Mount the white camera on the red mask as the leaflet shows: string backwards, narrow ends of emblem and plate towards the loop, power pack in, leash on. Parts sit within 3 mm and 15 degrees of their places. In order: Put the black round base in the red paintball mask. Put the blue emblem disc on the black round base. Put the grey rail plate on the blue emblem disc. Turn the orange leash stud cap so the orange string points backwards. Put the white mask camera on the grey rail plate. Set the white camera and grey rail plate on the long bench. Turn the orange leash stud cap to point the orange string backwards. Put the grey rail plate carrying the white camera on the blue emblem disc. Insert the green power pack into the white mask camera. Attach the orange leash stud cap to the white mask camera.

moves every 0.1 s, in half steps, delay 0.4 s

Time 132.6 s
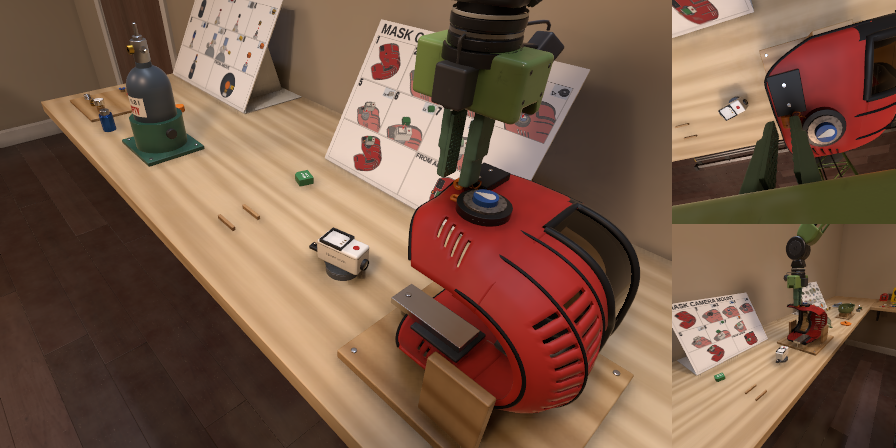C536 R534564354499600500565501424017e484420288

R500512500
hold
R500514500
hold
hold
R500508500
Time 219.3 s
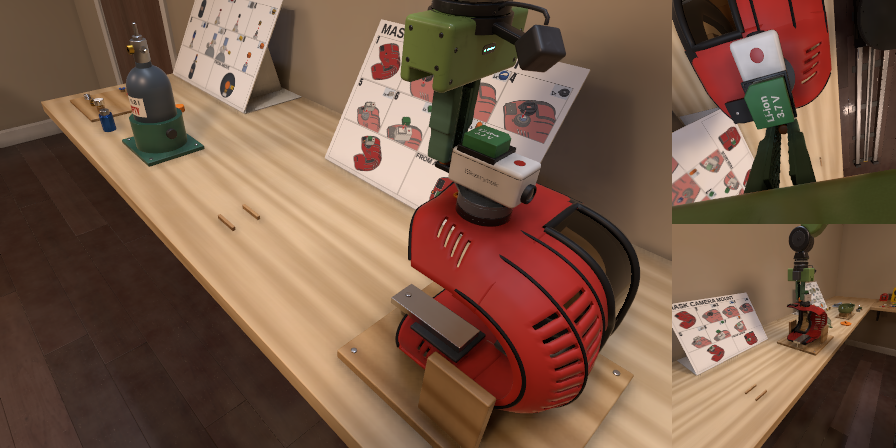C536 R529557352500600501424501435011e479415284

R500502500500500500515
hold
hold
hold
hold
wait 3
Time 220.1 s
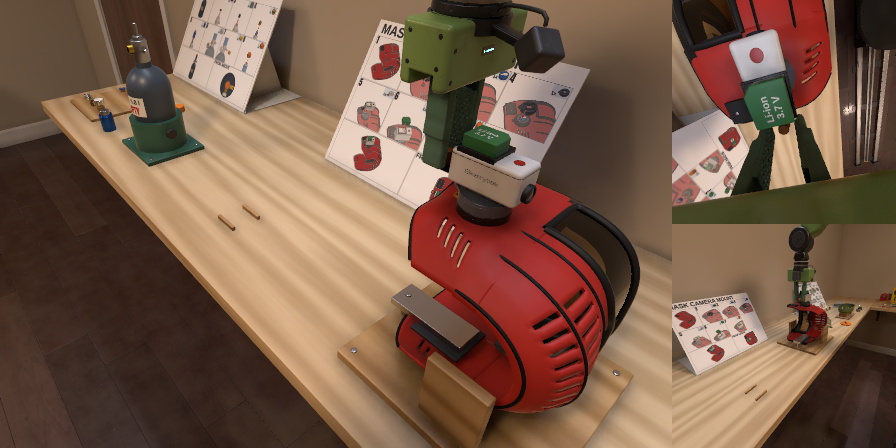C536 R529557352500600501424501435026e479415284

R500496500
R499490501
R497484503
R497478506
R497480506
hold
R500498500
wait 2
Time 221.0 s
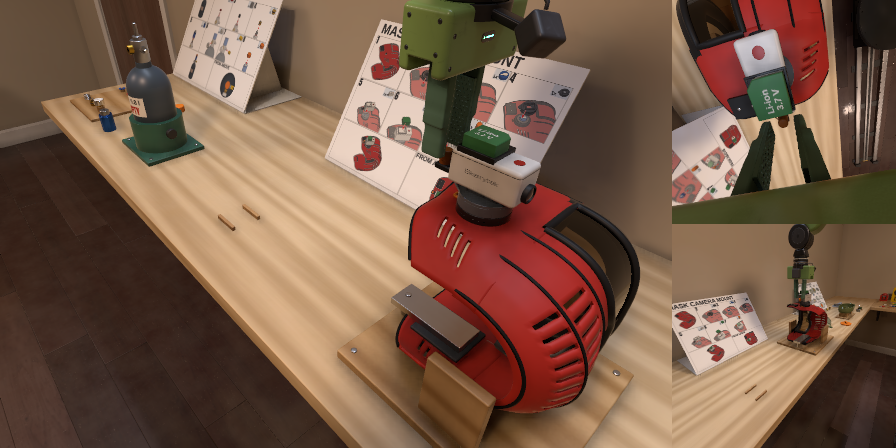C536 R529553353500600501424501435026e477413283

R491492511500500500540
R483482525500500500540
R473474538500500500540
R468470548500500500536
R466472556
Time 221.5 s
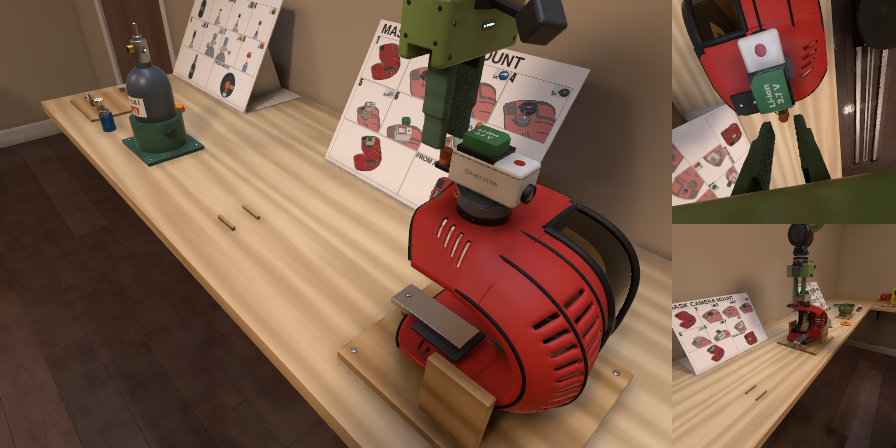C536 R529552353500600501424501435026e477413283

R467478566
R470488569
R470494572
R471498573
R470498575
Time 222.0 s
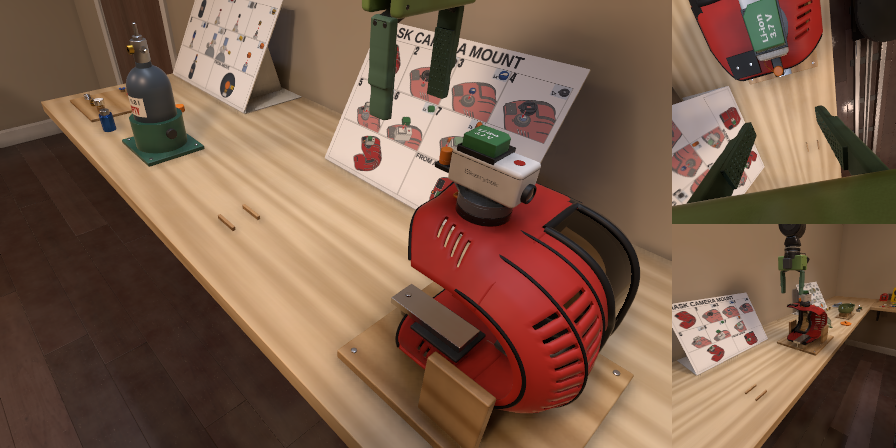C536 R521545366500600501424500435080e472413286

R468496573
R470498572
R471498570
R473498566
R478498552
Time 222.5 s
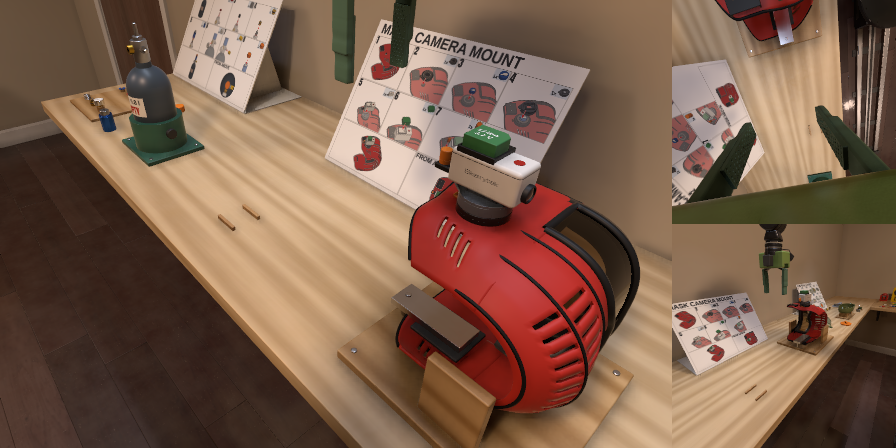C536 R512543386500600501424500435080e467419297

R484500535
R493500518
hold
hold
hold
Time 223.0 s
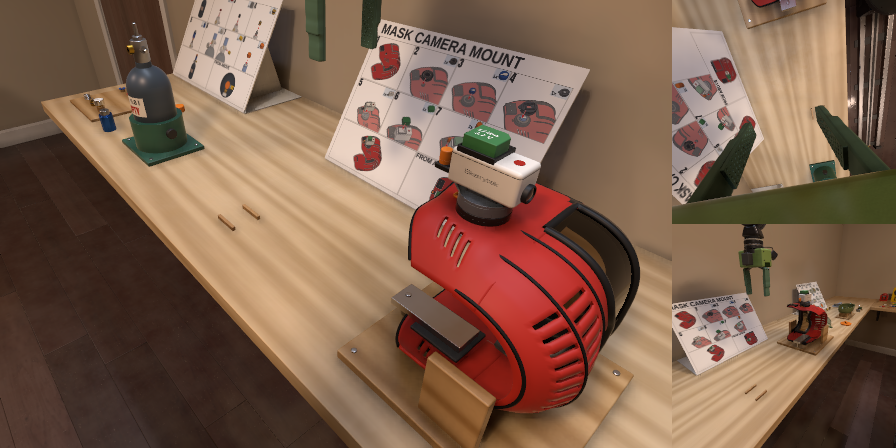C536 R505543404500600501424500435080e464427309

hold
hold
hold
hold
hold
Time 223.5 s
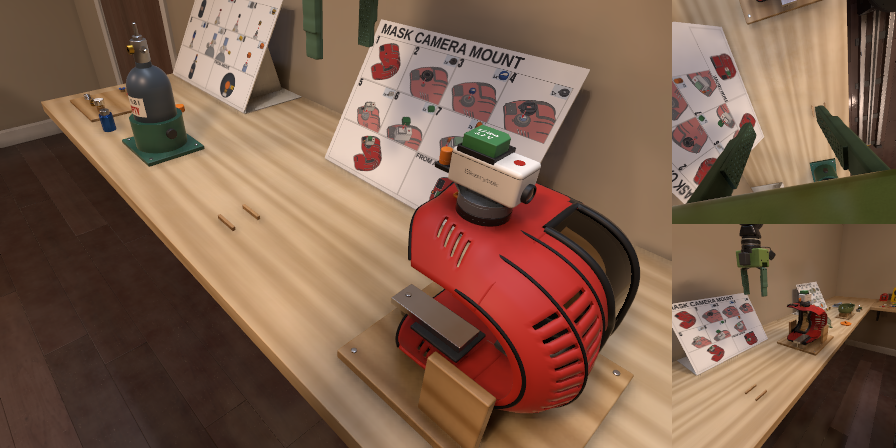C536 R504543405500600501424501435080e464427310

hold
hold
hold
hold
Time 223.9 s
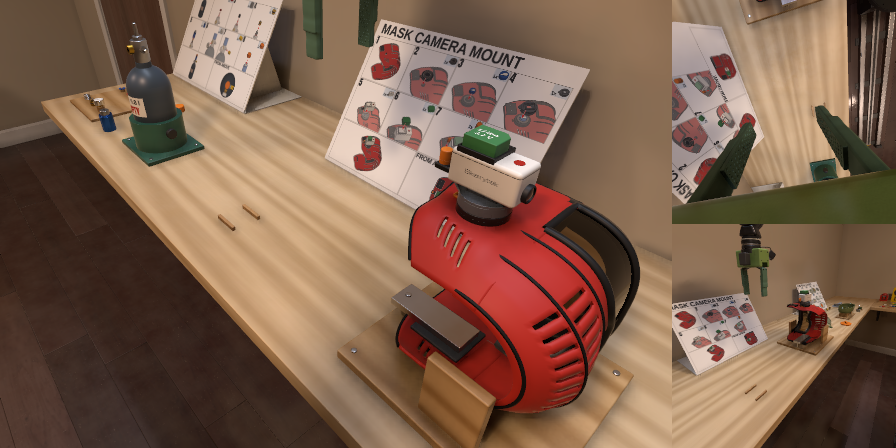C536 R504543405500600501424501435080e464427310

hold
hold
hold
hold
hold
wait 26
done
